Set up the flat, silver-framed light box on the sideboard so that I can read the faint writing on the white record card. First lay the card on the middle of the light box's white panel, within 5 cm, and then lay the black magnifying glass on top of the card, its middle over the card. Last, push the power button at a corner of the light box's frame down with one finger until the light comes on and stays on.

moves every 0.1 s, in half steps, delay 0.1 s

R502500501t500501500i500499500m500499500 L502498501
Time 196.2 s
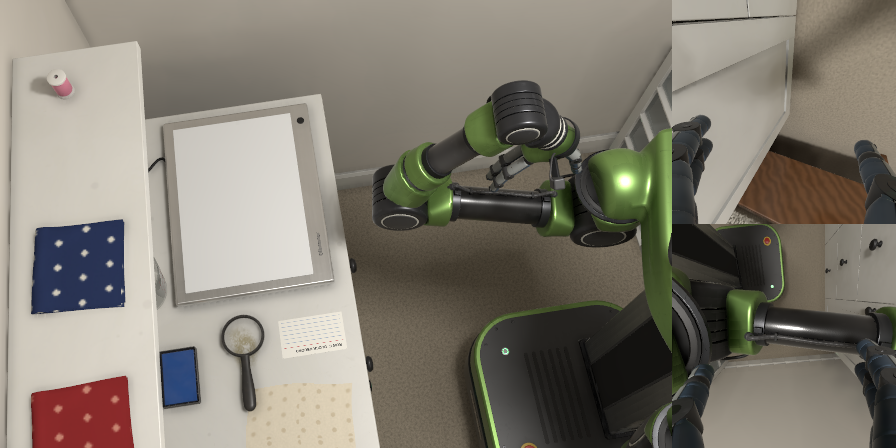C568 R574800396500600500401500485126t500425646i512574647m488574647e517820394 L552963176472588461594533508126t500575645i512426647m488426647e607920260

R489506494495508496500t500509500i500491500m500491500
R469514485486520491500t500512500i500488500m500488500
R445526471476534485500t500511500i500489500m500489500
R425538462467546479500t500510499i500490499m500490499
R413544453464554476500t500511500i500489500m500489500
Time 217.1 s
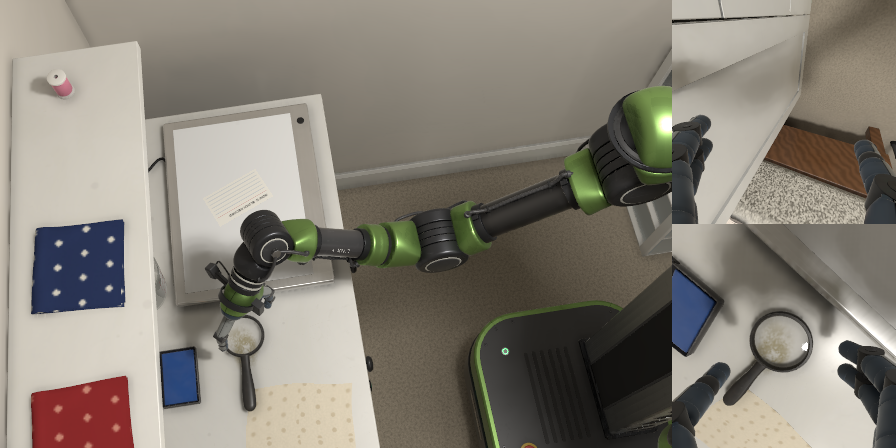C568 R443849344490598486558517579100t500441646i512558647m488557647e535836379 L552913176472588461594533508126t500575645i512426647m488426647e607870260

hold
R497512497507500494500
R491528490514500490500
R487546484520500486500
R485556484520500486500
R491556490514500490500
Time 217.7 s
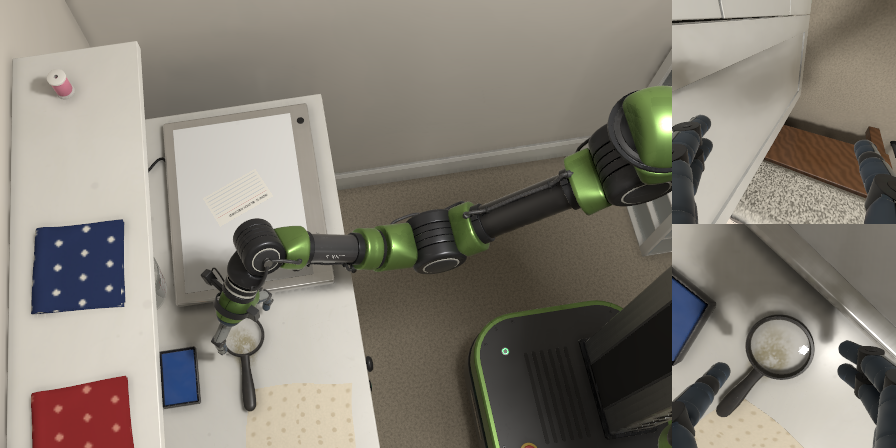C568 R441854343495600493559509580100t500441646i512558647m488557647e533833377 L552913176472588461594533508126t500575645i512426647m488426647e607870260

R497546497
R500528500
R501512503
hold
Rt500504500i500496500m500497500
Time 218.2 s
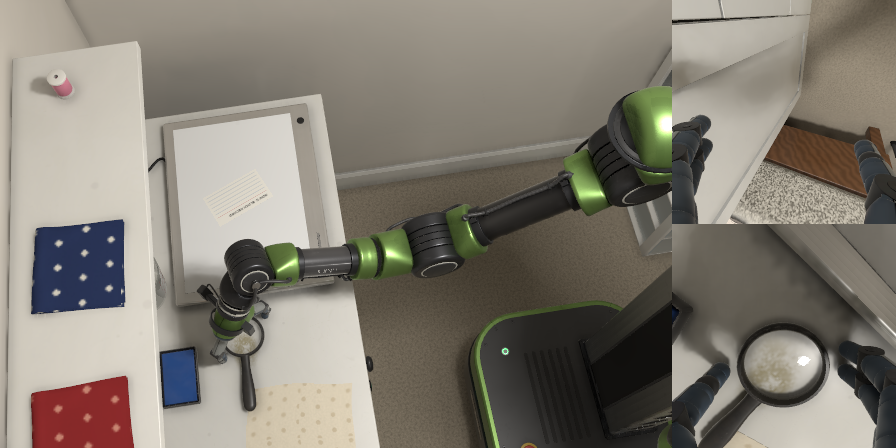C568 R440863342500600499559501581100t500441646i512558647m488557647e532830375 L552913176472588461594533508126t500575645i512426647m488426647e607870260

R501500503500500500500t500505500m500496500
Ri500495500
R502500501t500505500i500495500m500495500
Rt500505500i500495500m500495500
Rt500505500i500495500m500495500
Rt500505500i500494500m500495500
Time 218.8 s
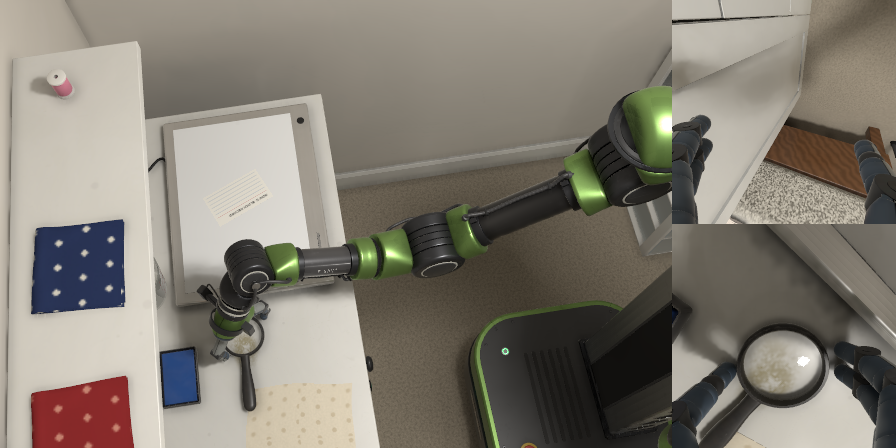C568 R440863342500600499559501581087t500448646i512552646m488553646e532830375 L552913176472588461594533508126t500575645i512426647m488426647e607870260

Rt500501500i500494500m500495500
Rt500499500i500494500m500494500
Ri500494500m500494500
Ri500494500m500494500
Ri500494500m500499500
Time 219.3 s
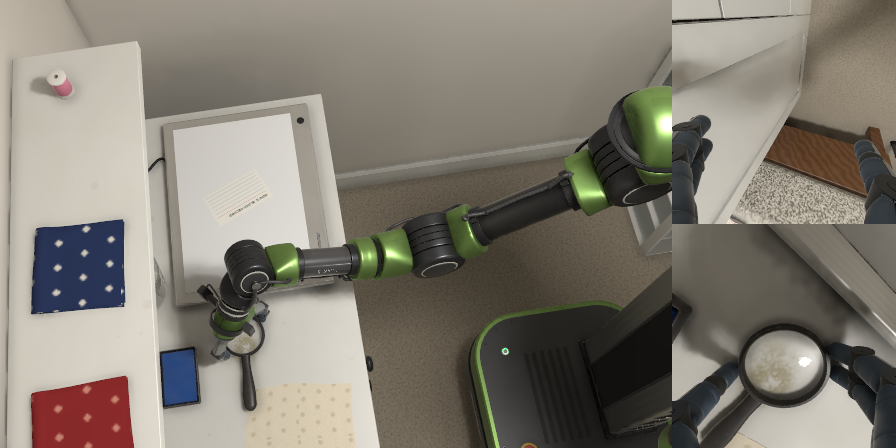C568 R440863342500600499559501581081t500449645i512547646m488548646e532830375 L552913176472588461594533508126t500575645i512426647m488426647e607870260

Rt500505500i500497500m500497500
Rt500512500i500493500m500493500
Rt500519499i500488500m500487500
Rt500518499i500486500m500486500
R501496503t500518498i500484499m500484499
R501482503
R502464505t500518499
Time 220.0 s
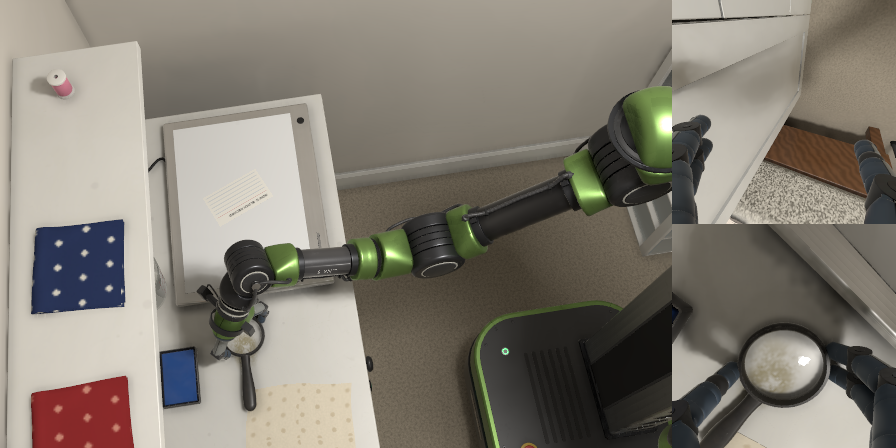C568 R440863342500600499559501581077t500452645i512546646m488546646e532830375 L552913176472588461594533508126t500575645i512426647m488426647e607870260

R501444513
R501434522
R500440528
R501454526
R499472519
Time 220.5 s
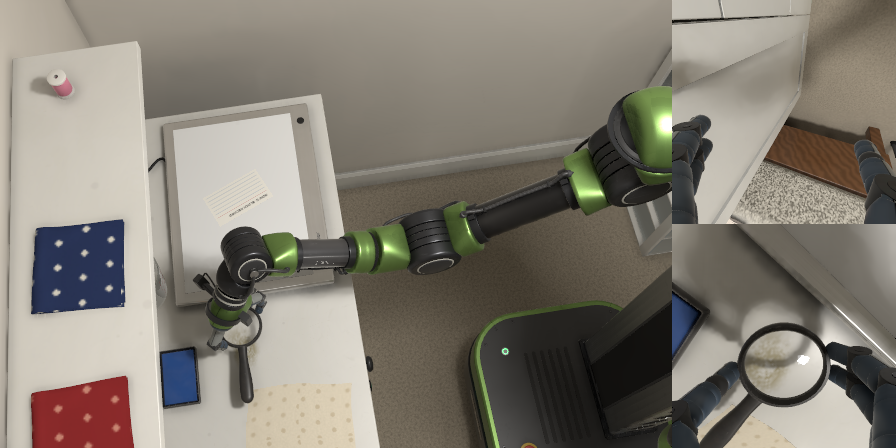C568 R440853344499600499559501581077t500452645i512546646m488546646e530827376 L552913176472588461594533508126t500575645i512426647m488426647e607870260

hold
hold
hold
R502494529500504500500
R501492556500510500500
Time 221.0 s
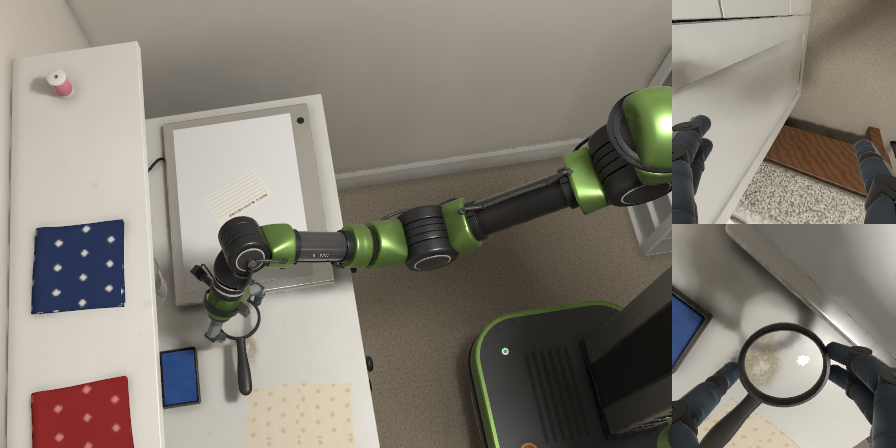C568 R440849347500600499559501581077t500452645i512546646m488546646e529826377 L552913176472588461594533508126t500575645i512426647m488426647e607870260

R497488589500516500500
R497488607500518500500
R496488622500520500500
R497490625500520500500
R497494625500520500500
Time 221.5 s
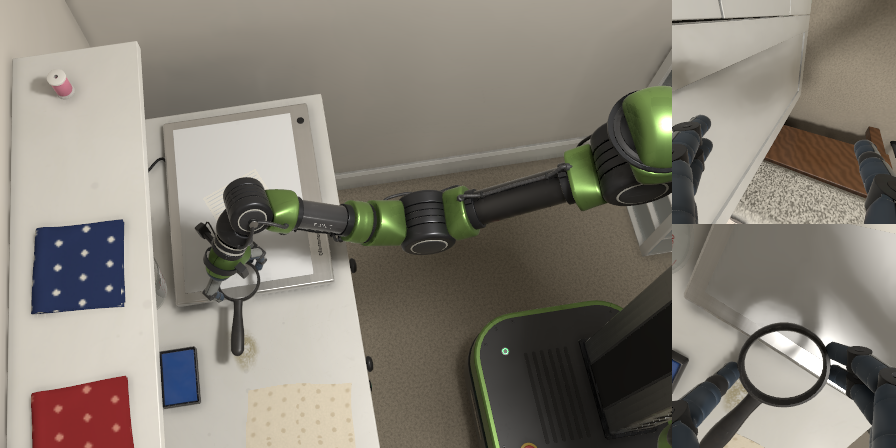C568 R439847370499600499570501572077t500452645i512546646m488546646e530829388 L552913176472588461594533508126t500575645i512426647m488426647e607870260

R497498625500520500500
R496500626500522500500
R496500626500522500500
R497500625500520500500
R497500625500520500500
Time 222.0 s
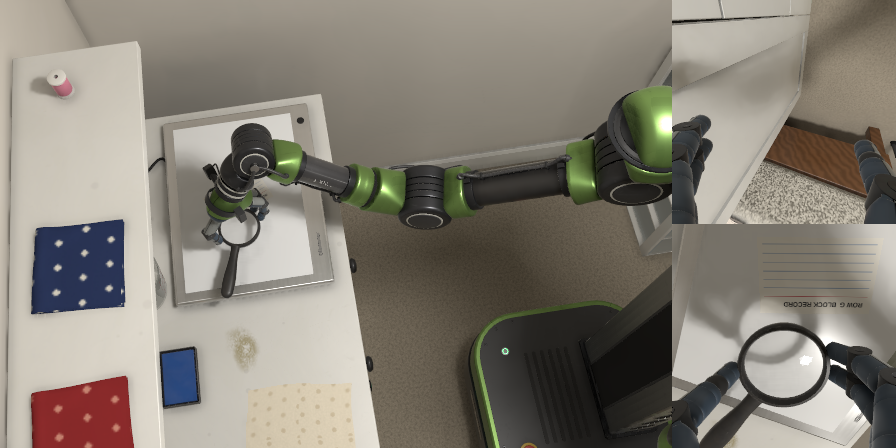C568 R438848398499600499580501559077t500452645i512546646m488546646e530829401 L552913176472588461594533508126t500575645i512426647m488426647e607870260

R498502623500520500500
R498508616500520500500
R498526587502514501500
R500546553502510501500
R502550522
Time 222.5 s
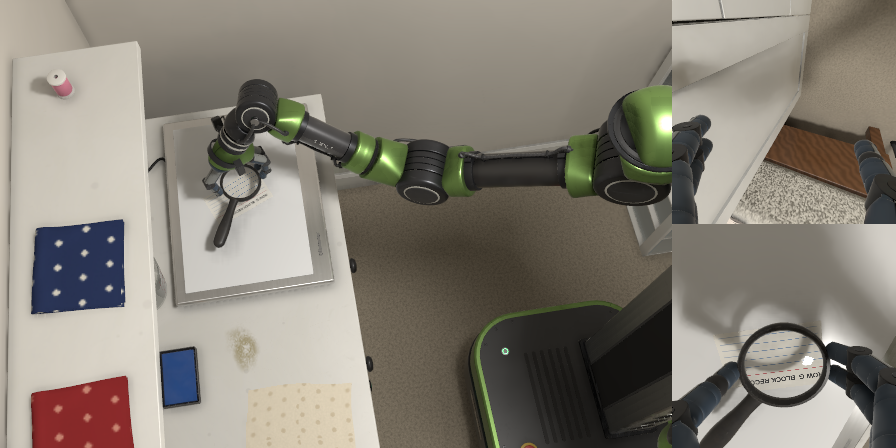C568 R437851420500600499587501549077t500452645i512546646m488546646e531827410 L552913176472588461594533508126t500575645i512426647m488426647e607870260

R502540507
R502520501
hold
hold
hold
hold
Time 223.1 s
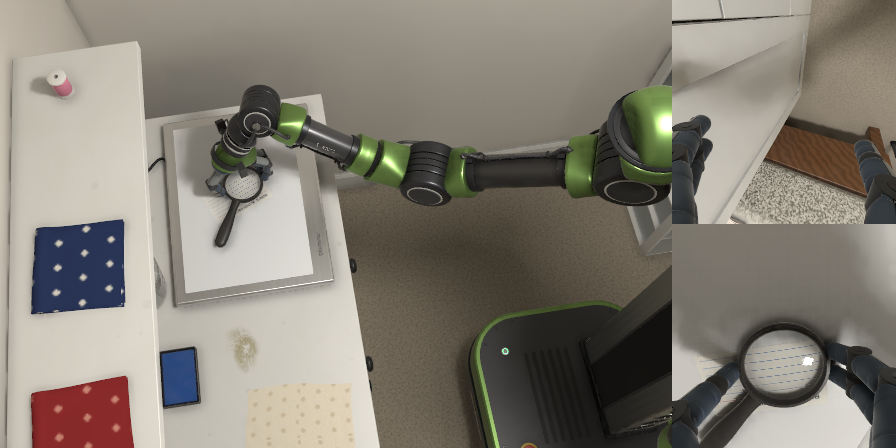C568 R437858421499600500588501548077t500452645i512546646m488546646e532830411 L551913176472588461594533508126t500575645i512426647m488426647e607870260

hold
R503498499
R503498497
hold
R503498499
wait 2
Rt500509500i500492500m500492500
Rt500501500i500500501m500500501
Rt500499500i500502500m500502500
Rt500497500i500503500m500503500
Rt500496500i500503500m500503500
